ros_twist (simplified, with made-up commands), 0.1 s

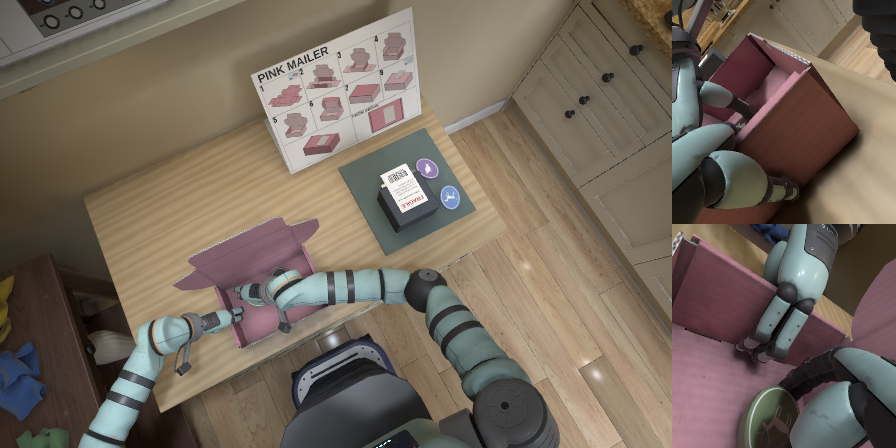R 440 80 893, 0 1 -100, 58 81 0, 62, tips 14 2 105, 17 77 105, 4 78 105. L 417 170 887, 0 -3 -100, -2 100 -3, 5, tips 12 -46 103, 17 -63 105, 4 -64 104. Base. Camera 262 -54 1940, 24 -12 -96, -45 -89 0

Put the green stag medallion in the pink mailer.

right_twist: {linear: {x: 0.002, y: 0.004, z: -0.012}, angular: {x: 0.00, y: 0.00, z: 0.00}}
right_gripper: {position: 0.048}
right_thumb: {thumb_x: 0.000, thumb_y: 0.000, thumb_z: 0.000}
right_index: {index_x: 0.000, index_y: 0.000, index_z: 0.000}
right_middle: {middle_x: 0.000, middle_y: 0.000, middle_z: 0.000}
left_twist: {linear: {x: 0.000, y: 0.000, z: 0.000}, angular: {x: 0.00, y: 0.00, z: 0.00}}
left_gripper: {position: 0.000}
left_thumb: {thumb_x: 0.000, thumb_y: 0.000, thumb_z: 0.000}
left_index: {index_x: 0.000, index_y: 0.000, index_z: 0.000}
left_middle: {middle_x: 0.000, middle_y: 0.000, middle_z: 0.000}
cmd_vel: {linear: {x: 0.000, y: 0.000}, angular: {z: 0.00}}
